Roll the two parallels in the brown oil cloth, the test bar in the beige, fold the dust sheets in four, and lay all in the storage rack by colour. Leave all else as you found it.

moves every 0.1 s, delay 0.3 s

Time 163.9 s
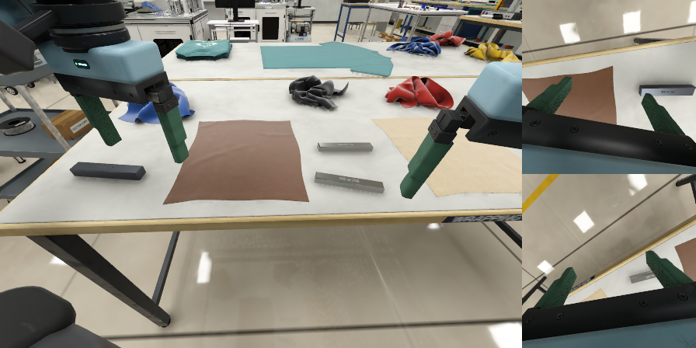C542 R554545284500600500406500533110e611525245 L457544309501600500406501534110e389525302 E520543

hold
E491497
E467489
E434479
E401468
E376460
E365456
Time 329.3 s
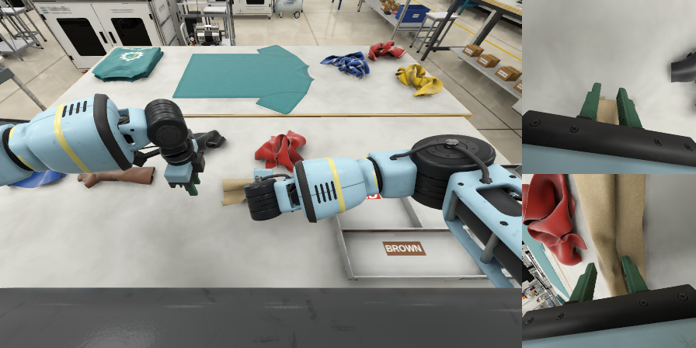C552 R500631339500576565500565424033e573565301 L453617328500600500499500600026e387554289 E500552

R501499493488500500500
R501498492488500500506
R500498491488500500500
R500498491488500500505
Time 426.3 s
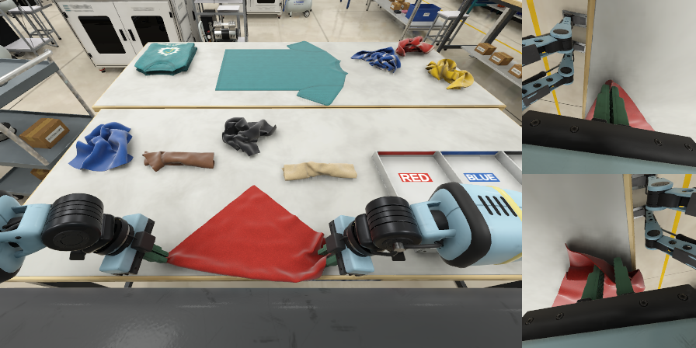C552 R536634286469595500500500400017e626561270 L439631286531595500501500600002e358554251 E500552

R501490501500495499500
R504473504501491497500
R506460507501487495500
R505466509501485495500
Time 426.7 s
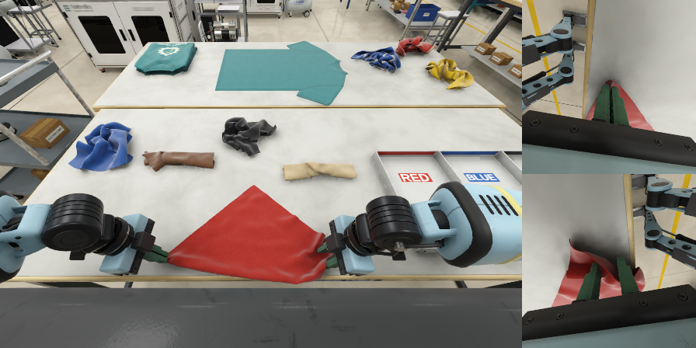C552 R537633286469595499502500400026e626560270 L439631286531595500501500600002e357554251 E500552

R501479511501484496500
R497491513501483497500e489490515
R493498515502483498500e486493517
R489500518502483497500
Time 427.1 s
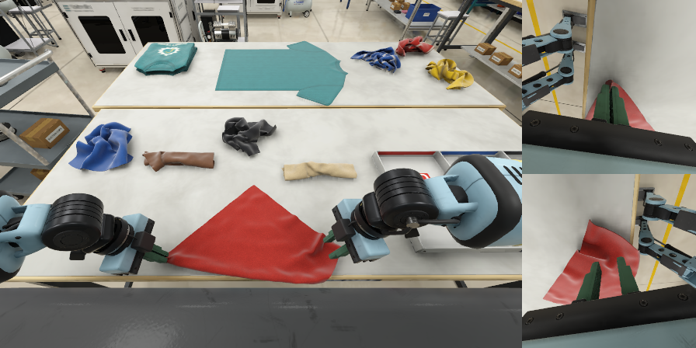C552 R539619289476597496521501402026e625553273 L439631286531595500500500600002e358554251 E500552

R486500520502483497500
R483500520502483498500
R481500519502483498500
R478499521502484498500
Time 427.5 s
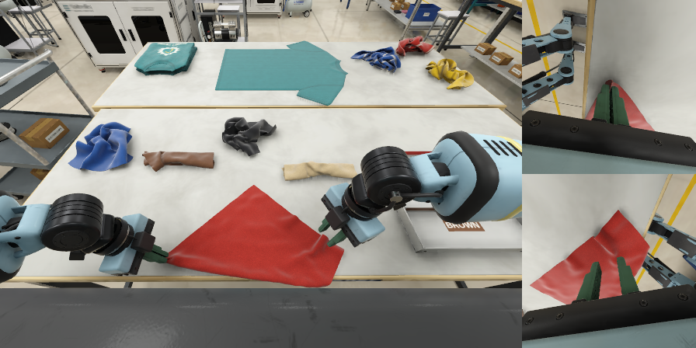C552 R535618296482598493546502411026e617550282 L439631286531595499500500600002e357554251 E500552

R477499522502484498500
R477500523503483498500
R477500523503483498500
R476500523502483498500
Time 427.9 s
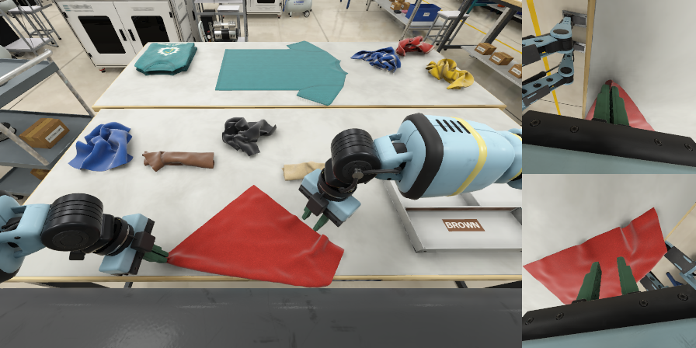C552 R526617305487599491567502426026e605550291 L439631286531595500501500600002e357554251 E500552

R475500523502483497500
R476501522503483497500e466496513
R477502522503483498500e468496511
R478503522503483499500
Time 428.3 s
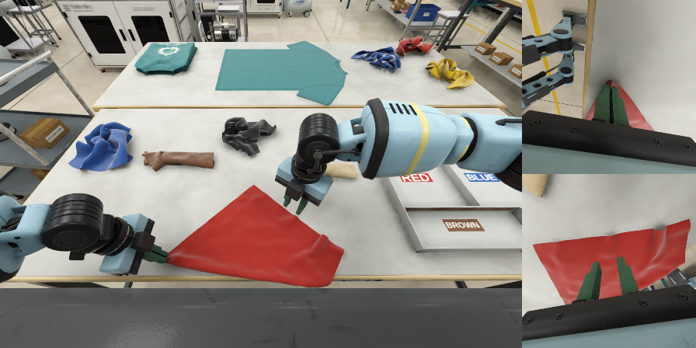C552 R516618315492599491584502446026e591550298 L439631286531595500501500600002e357554251 E500552

R478506522503483499503
R475510523503484499500
R472516521503484500495
R475520519504483500500
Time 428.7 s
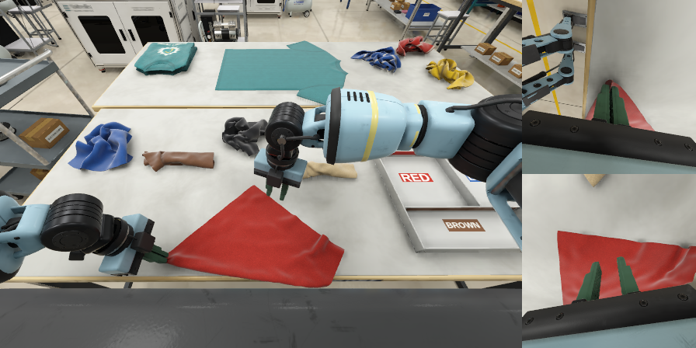C552 R506618325497600494595501469026e577549302 L439631286531595499501500600002e357554251 E500552

R481521516504484500500
R489521510503487500500
R495520506502491500500
R498516503
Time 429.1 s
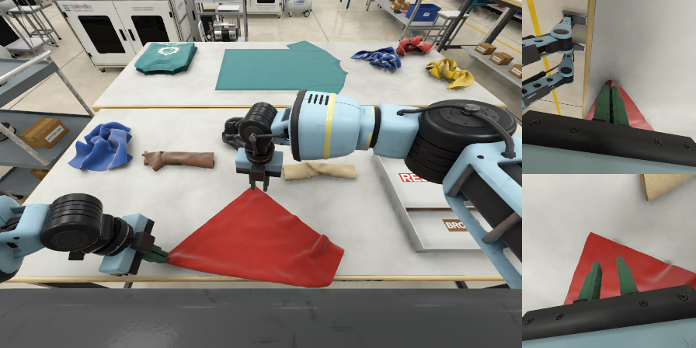C552 R495625333500600498600500494024e563554303 L439631286531595499501500600002e358554251 E500552

R498510501
hold
hold
hold
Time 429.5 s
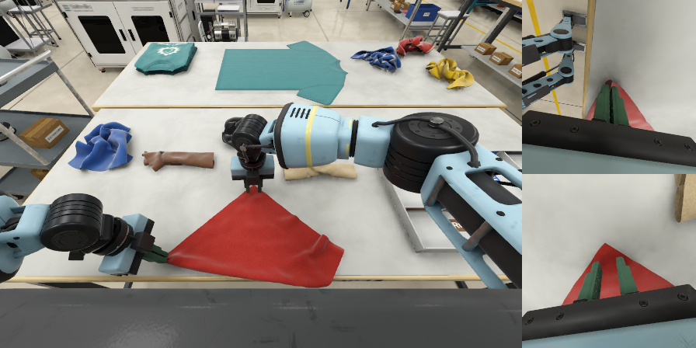C552 R493633336500600500600500505024e560558303 L439631286531595500501500600002e357554251 E500552

R500500500
R500502500
R500503500
R500503500
R500502500
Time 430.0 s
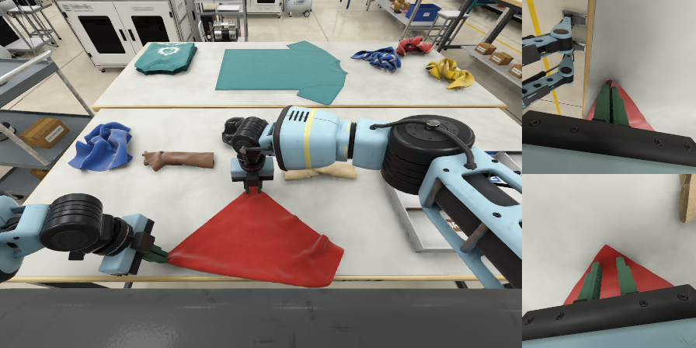C552 R492634336500600500600500505024e560558303 L439631286531595500500500600002e357554251 E500552

R500503500
R500503500
R500503500
R500503500
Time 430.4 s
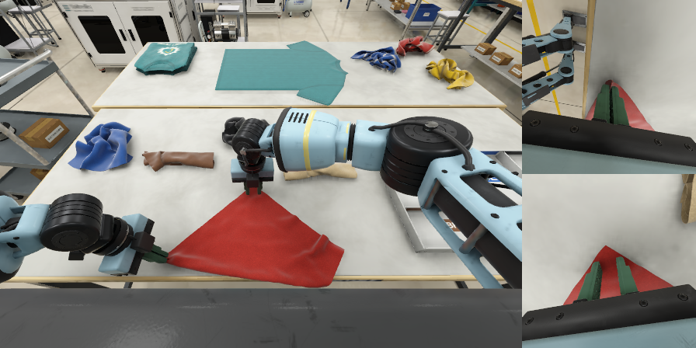C552 R493635336500600500600500505024e559559303 L439631286531595500500500600002e357554251 E500552

hold
R500503500500500500494
hold
hold
hold
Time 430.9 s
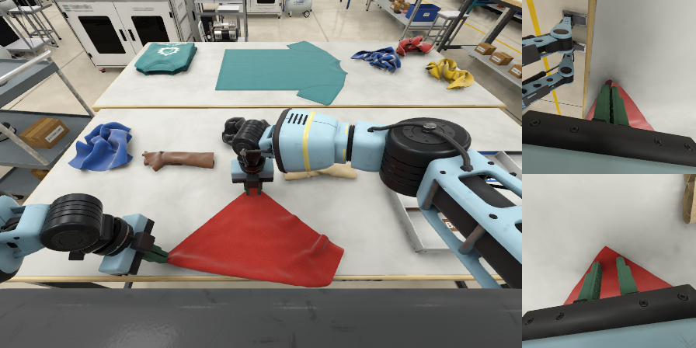C552 R492635336500600500600500505024e559559303 L439631286531595500500500600002e357554251 E500552

R500503500500500500495
hold
R501502500500500500495
hold
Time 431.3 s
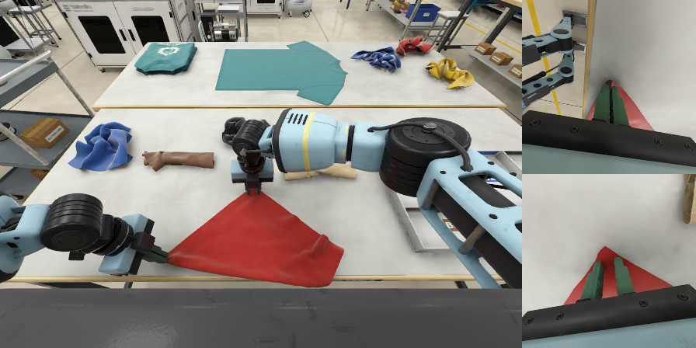C552 R492635336500600500600500505014e559559303 L439631286531595500500500600002e357554251 E500552

R501503500
hold
R501503500500500500497
hold
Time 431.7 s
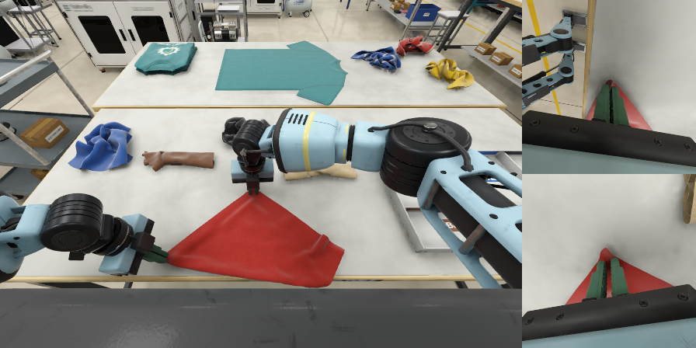C552 R492635336500600500600500505009e559559303 L439631286531595500501500600002e357554251 E500552

R501502500500500500505
R501503500
R501503500500500500495
hold
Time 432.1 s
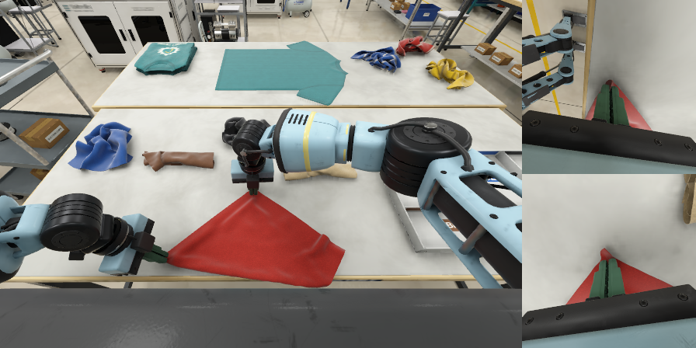C552 R493635336499600500600501505004e559559303 L439631286531595500500500600002e357554251 E500552

hold
hold
hold
hold
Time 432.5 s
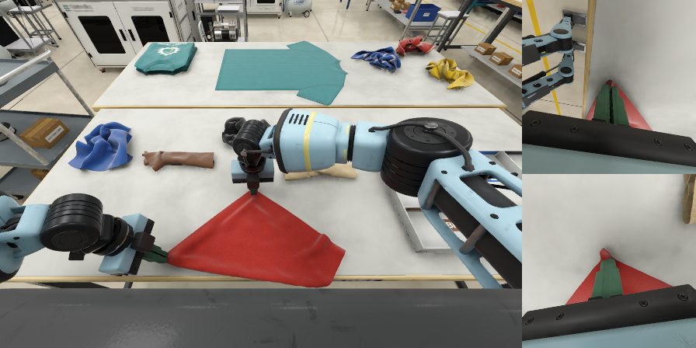C552 R493635336499600500600501505000e560559303 L439631286531595500500500600002e357554251 E500552

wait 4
R502496500 L500495502
R502489500 L500490503
R501483500 L500488503
R501483500 L500490502
R501490500 L501494501
hold
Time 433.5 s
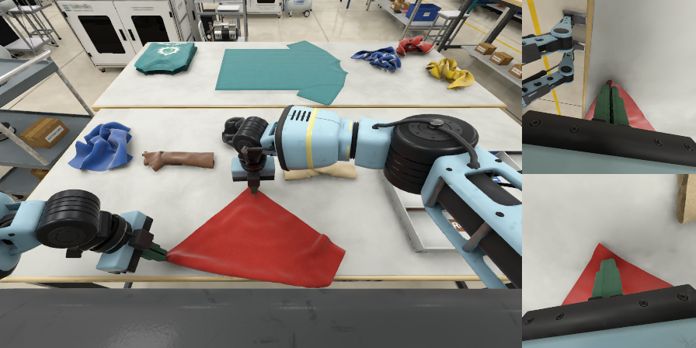C552 R493631336499600500600501505000e561557303 L439627286531595500501500600002e357553251 E500552

hold
hold
hold
hold
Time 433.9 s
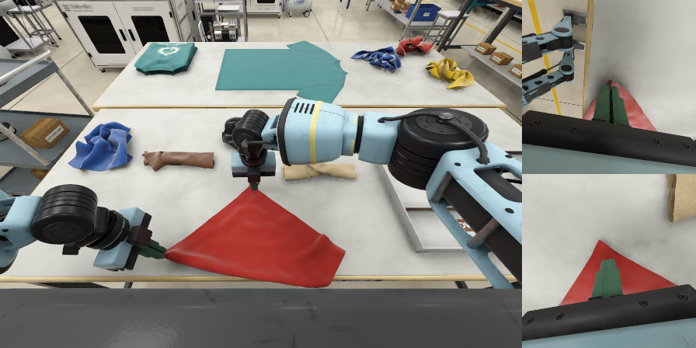C552 R493629336499600500600501505000e562555303 L439626287531595500500500600002e357553251 E500552

L500501501
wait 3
R499501499500500500514
R498502498500500500522
R496504497
R495505497500500500521
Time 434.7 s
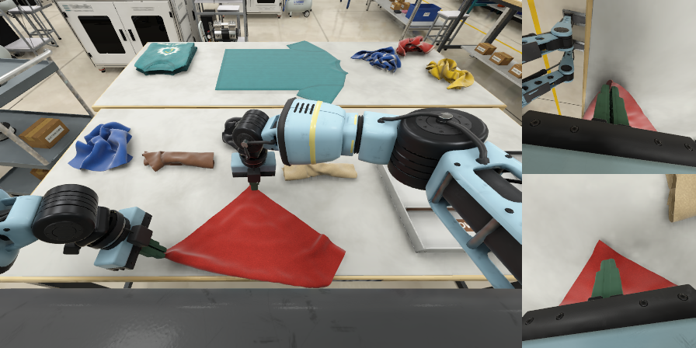C552 R493629336499600500600501505000e561555303 L439626287531595500501500600002e357553251 E500552

R496506498
R498507499
R499507499
R500506499
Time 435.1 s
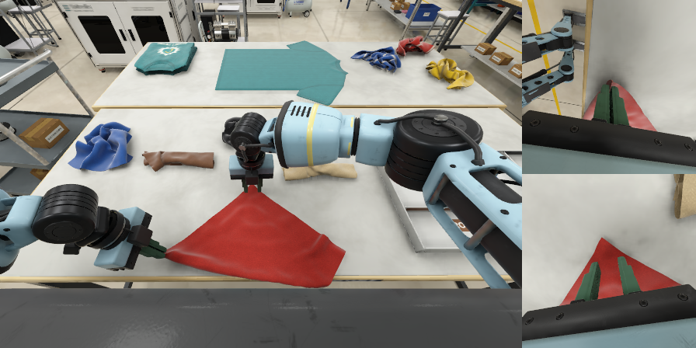C552 R492630335499600500600501505039e560557303 L439626287531595500501500600002e357553251 E500552

R500505499
R499504500
hold
hold
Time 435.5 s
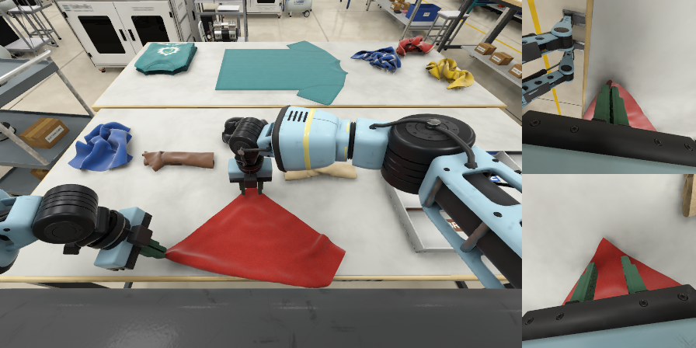C552 R491633334499600500600501505039e559558303 L439626287531595500501500600002e357553251 E500552

hold
R500501500
R500502500
R500503500
R500503500
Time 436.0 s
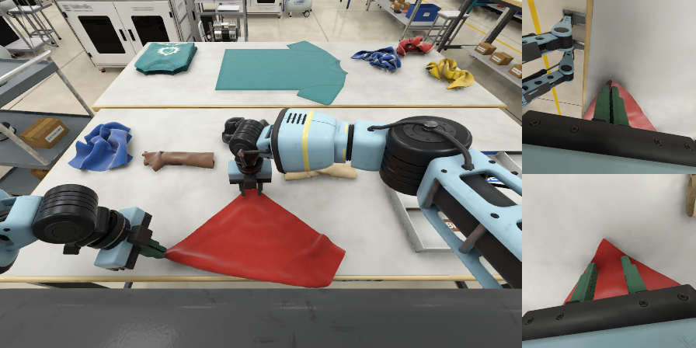C552 R491634334499600500600501505039e559558303 L439626287531595500500500600002e357553251 E500552

R500503500
R500503500
R500503500
hold
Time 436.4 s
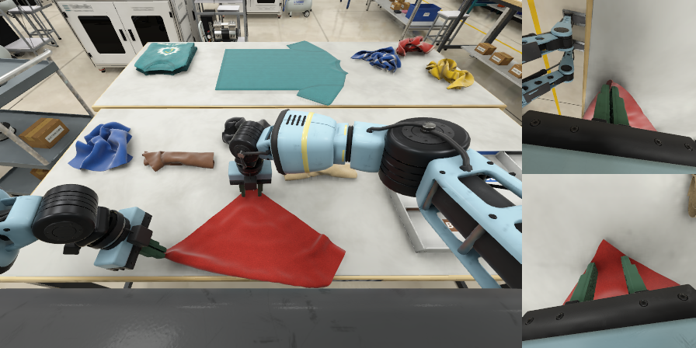C552 R491635334499600500600501505039e559559303 L439626287531595500500500600002e357553251 E500552

R500503500499500500492
hold
R500503500500500500500
hold
R500503499500500500495
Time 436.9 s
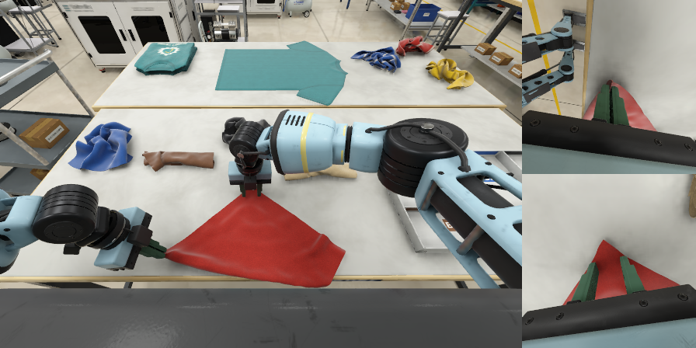C552 R491635335500600500600500505031e558559303 L439626287531595500500500600002e357553251 E500552

hold
hold
hold
R500502500500500500494
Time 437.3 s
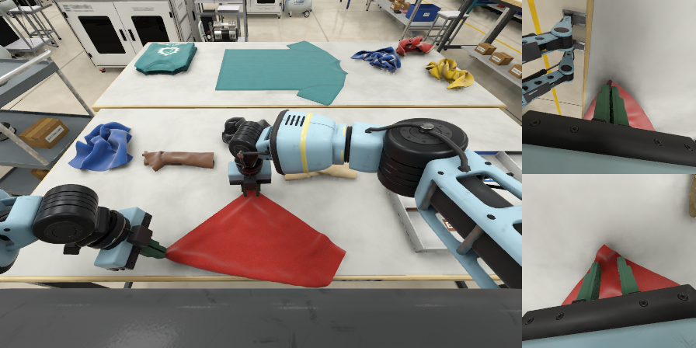C552 R491635334500600500600500505027e558559303 L439626287531595500501500600002e357553251 E500552

hold
R500503500
hold
R501503499500500500494
hold
L500500500
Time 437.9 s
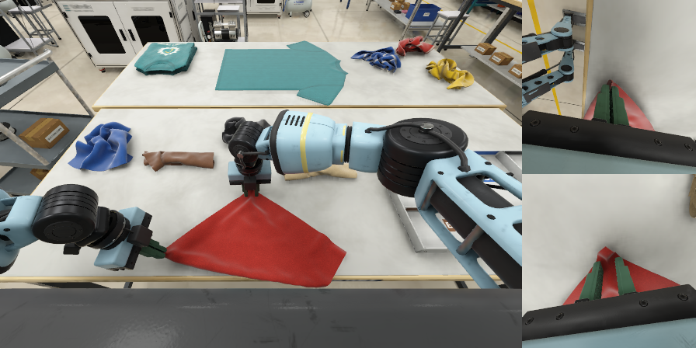C552 R491635335500600500600500505021e558559303 L439626287531595500501500600002e357553251 E500552

hold
R501503500499500500495
hold
R500503500500500500500
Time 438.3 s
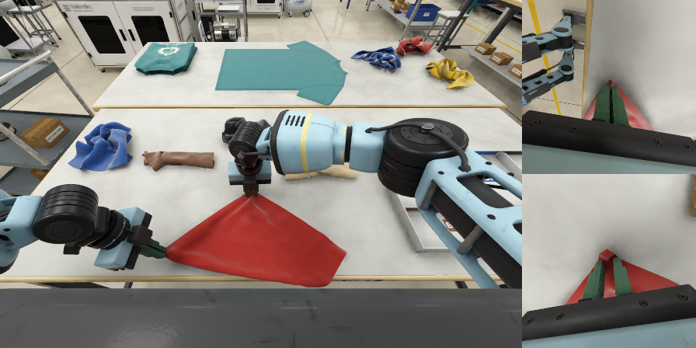C552 R491635334500600500600500505015e558559303 L439626287531595500500500600002e357553251 E500552

hold
R501503500500500500496
hold
R501502500500500500503
hold
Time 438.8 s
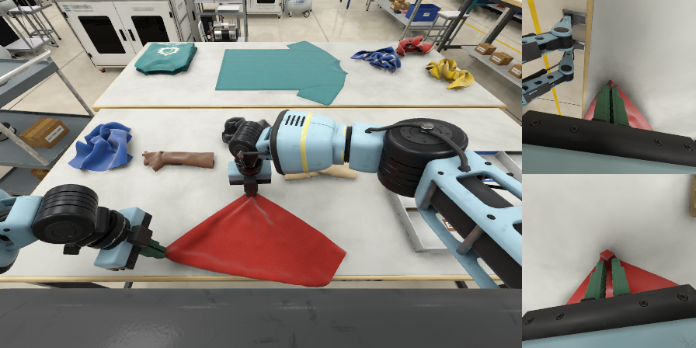C552 R491635334499600500600501505005e558559303 L439626287531595500500500600002e357553251 E500552

R500503500500500500495
hold
hold
R501503500
hold
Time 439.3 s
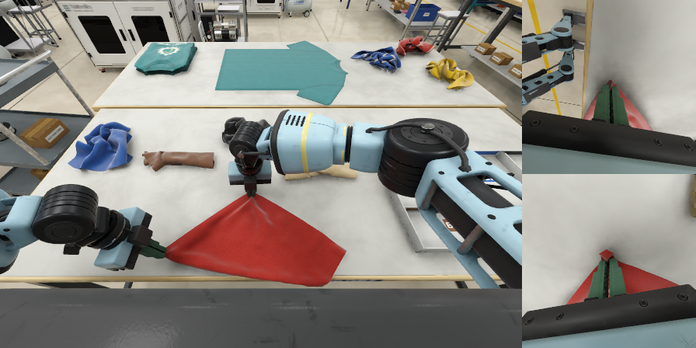C552 R491635334499600500600501505002e558559303 L439626287531595500500500600002e357553251 E500552

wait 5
R502496500500501500500 L500496501
R504488500501502500500 L500491502502501500500
R505475502503504500500 L501484504504502501500
R506465502504505500500 L503479505505503501500
R508461501504505500500 L503476507505503501500
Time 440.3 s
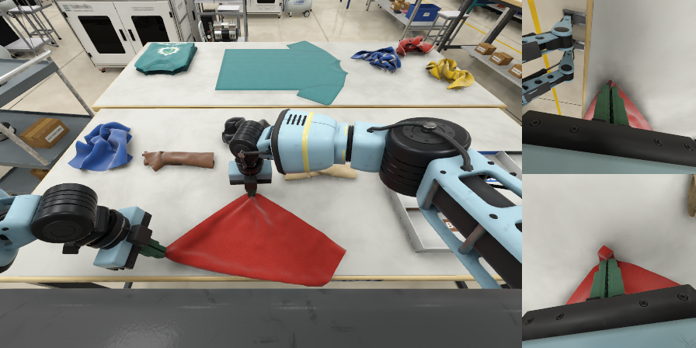C552 R492633334499600501600501504000e560558303 L439624287531595500501499600002e357552250 E500552

R498511499499499500500 L499506499499499500500
hold
hold
hold
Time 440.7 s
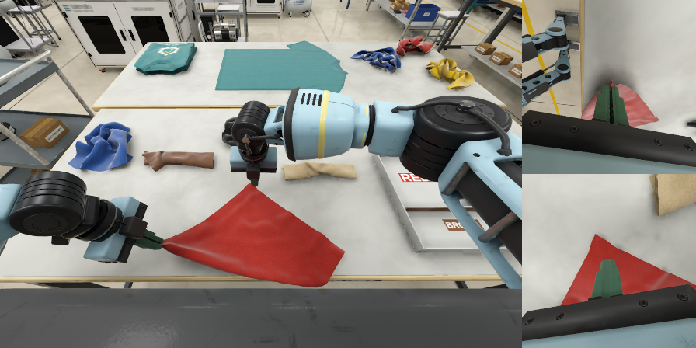C552 R493624336499600505600501500000e563553304 L440619289530595504503495600002e357551251 E500552

hold
hold
hold
hold
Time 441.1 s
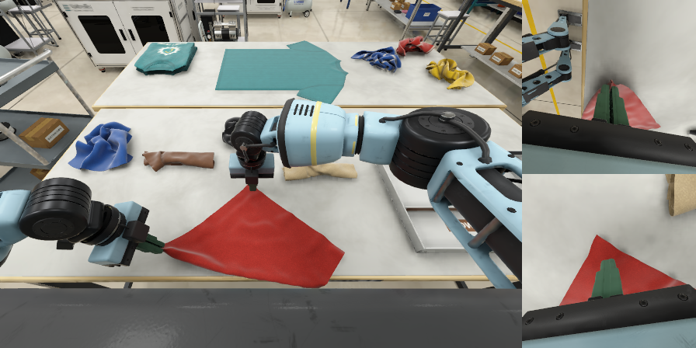C552 R492628335499600503600501501000e562555304 L439621288530595503502496600002e357552251 E500552

R500500500
hold
hold
hold
R500500500500503500514
